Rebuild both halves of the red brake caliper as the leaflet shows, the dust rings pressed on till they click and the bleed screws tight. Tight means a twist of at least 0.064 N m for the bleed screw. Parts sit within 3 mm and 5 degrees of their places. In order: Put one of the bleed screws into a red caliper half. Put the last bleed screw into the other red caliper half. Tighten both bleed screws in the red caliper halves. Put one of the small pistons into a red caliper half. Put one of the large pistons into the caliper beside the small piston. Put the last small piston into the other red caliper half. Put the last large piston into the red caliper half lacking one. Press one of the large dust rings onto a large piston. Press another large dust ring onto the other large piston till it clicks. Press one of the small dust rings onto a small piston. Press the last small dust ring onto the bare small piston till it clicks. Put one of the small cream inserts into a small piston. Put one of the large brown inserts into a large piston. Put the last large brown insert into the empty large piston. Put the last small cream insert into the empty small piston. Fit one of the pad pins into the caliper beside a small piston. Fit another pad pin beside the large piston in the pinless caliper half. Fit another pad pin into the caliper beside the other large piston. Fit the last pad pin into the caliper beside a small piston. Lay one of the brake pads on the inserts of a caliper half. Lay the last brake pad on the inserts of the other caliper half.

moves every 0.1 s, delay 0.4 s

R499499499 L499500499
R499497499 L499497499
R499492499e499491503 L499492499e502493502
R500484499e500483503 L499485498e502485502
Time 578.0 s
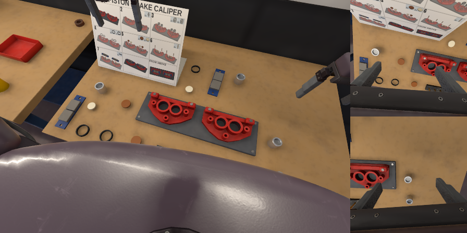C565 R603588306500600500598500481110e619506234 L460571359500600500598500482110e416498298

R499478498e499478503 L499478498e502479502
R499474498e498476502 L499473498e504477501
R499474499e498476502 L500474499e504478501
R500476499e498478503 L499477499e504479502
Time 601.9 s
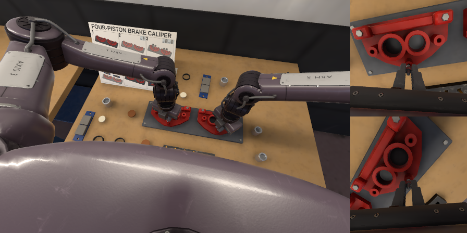C565 R551657310500600500552500415011e607547284 L493656321500600500590500457011e426557321

L500503499
L500503500
hold
hold
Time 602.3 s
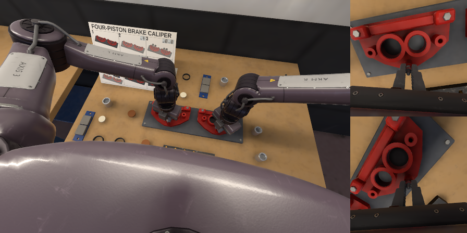C565 R551659310500600500552500415011e607548284 L493658322500600500590500457011e426559321

R499501500500523500500 L500501499500521500500
R499501500500546500500 L501501498500542500500e505491503
R499501500500555500500 L501501498500550500500
R499501500500556500500 L501501498500551500500e508489503
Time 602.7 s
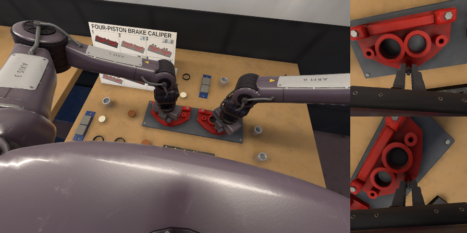C565 R551660310500600500552500415011e607548285 L493660322500600500590500457011e426559321

R499501500500555500500 L500501497500551500500
R499501500500555500500 L500501497500551500500e508488503
R499501500500556500500 L499501497500551500500
R499501500500556500500 L499501497500551500500e509486503
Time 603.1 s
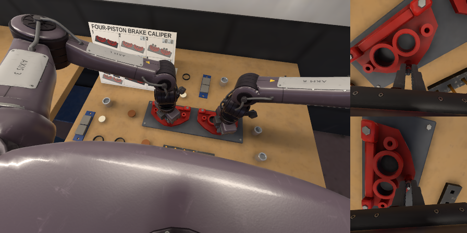C565 R551660310500600500511500401011e608552284 L493660321500600500567500425011e428556322

R499501500500556500500e500509498 L499501497500551500500
R499501501501556500500 L498501497500551500500
R499501501501556500500 L498501498500551500500e500499500
R499501501500556500500 L497501498500551500500
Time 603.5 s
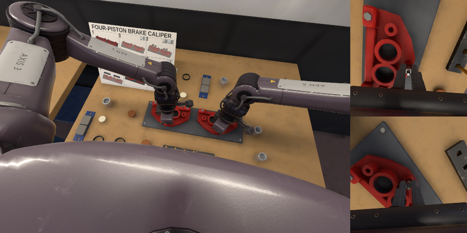C565 R551660310500600500426500432011e610557281 L493660321500600500487500401011e431551323

R499501501500556500500 L497501498500551500500e499502500
R499501501501556500500 L497501499500551500500
R499501501501556500500 L497501499500550500500e498503500
R499501501500555500500e499503500 L497501499500550500500
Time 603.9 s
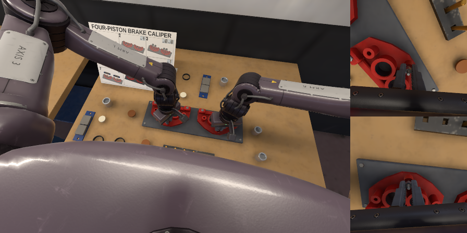C565 R551660310500600500400500499011e611561280 L493660320500600500428500431011e433547324

R499501501500556500500e499498502 L497501500500550500500e498503500
R500501501501556500500 L497501500500551500500e499503500
R500501501501556500500e500500500 L497501501500551500500e498503501
R500501501500556500500e499498502 L498501501500551500500e500501501
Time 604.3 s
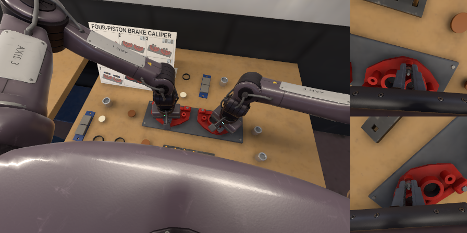C564 R551660310500600500432500573011e611566278 L492660320500600500400500500011e432546324

R500501501500556500500 L498501501500550500500e499503500
R500501501501556499500e500505499 L498501501500550500500e500501501
R500501500501555499500e499500501 L499501502500550500500e500502500
R500501500500554500500 L499501502500551500500
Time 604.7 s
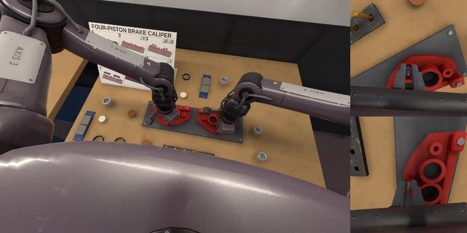C564 R551660310500600499519501598011e612565277 L491660320500600500435500576011e432546324

R500501500500549500500e499505499 L499501502500550500500e501501501
R500501500500541500500 L500501501501550500500
R500501500500525500500 L500501501501547500500
R500501500501509500514 L500501501500541501514
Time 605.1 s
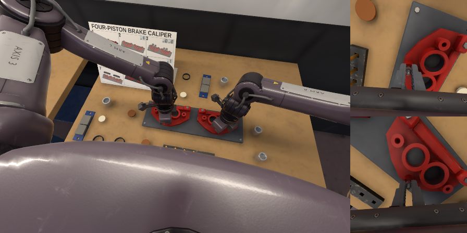C564 R551660310500600500585500552011e612565277 L491660321500600500506500600011e431546324

R500501500501501500510 L500501500500525501510
R500501500500500500500 L499501500500509500500
hold
hold
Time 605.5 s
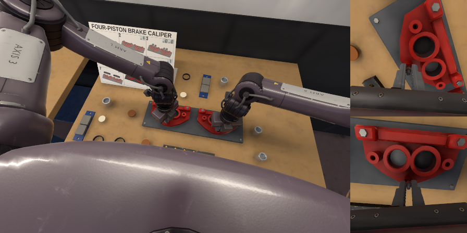C565 R551660310500600500600500497011e612567276 L491660322500600500572500569011e433544324

hold
hold
hold
hold
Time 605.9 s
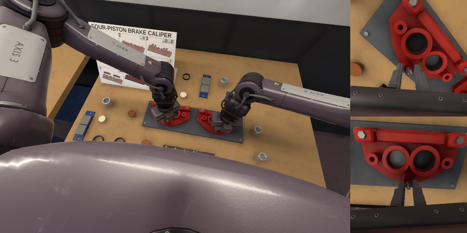C565 R551660310499600500600501496022e612567276 L491660322500600500586500551021e435543324

hold
R499499500500477500500 L500500499500477500500
R499499500500454500500e497492506 L500499498500454500500
R499500500500446500500 L500499497500446500500
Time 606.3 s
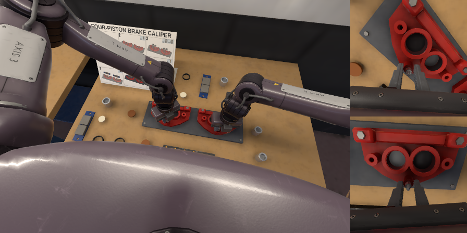C565 R551660310499600500600501496021e612567275 L491660321500600500586500551021e434542324

R499500499500445500500 L500500498501445500500
R500499498500445500500e498490506 L500500498500445500500
R500499499501445500500 L501499498500445500500
R499499499501445500500 L500500498500445500500
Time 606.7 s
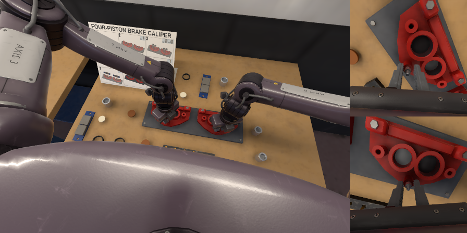C565 R551660310499600500598501519021e612566276 L491660321500600500571500570021e432545323

R499500499500445500500 L500500498500445500500
R500500499500445500500e495490507 L500500498500445500500
R500499499500445500500 L500500499500445500500
R500499499500445500500 L499499499500445500500
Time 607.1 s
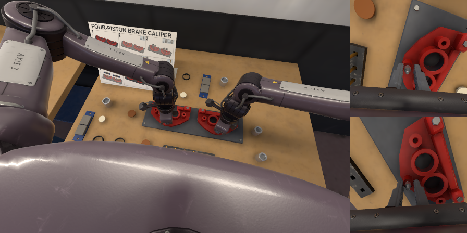C565 R551660310500600500542500591021e611562278 L492660321500600500485500599021e429552322

R499499499500446500500e495489507 L499499499500445500500e498510497
R499499499501445500500 L500500498500445500500
R500499500501445500500 L500500499500445500500
R500500499500445500500e494488507 L500500499500446501500
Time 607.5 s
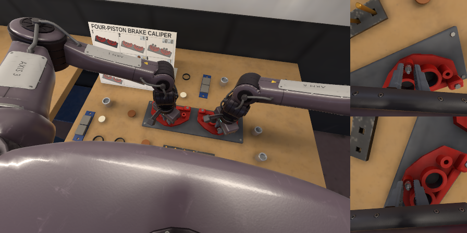C565 R551660310500600499461501592021e610558281 L492660320500600500417500555021e426559321

R500500499500445500500 L500499499500446501500e500506499
R500499499500445500500 L500499499500445500500e501498501
R500499499500446500500 L499499499500445500500
R499499499500445500500e498498502 L499500499500445500500e502498501
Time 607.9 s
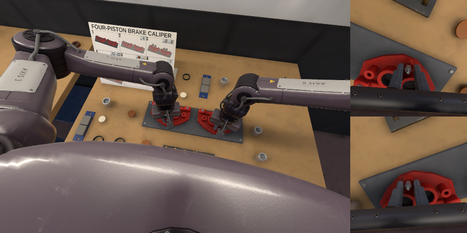C565 R551660310500600500406500533021e609553283 L492660320501600500403500475021e423564319

R499499499500445500500 L500500499500445500500
R500499499500445500500e500502500 L501499499500445500500e501501500
R500499499500445500500 L499500499500445500500e502498501
R500500499500445500500e501502500 L500499500500445500500
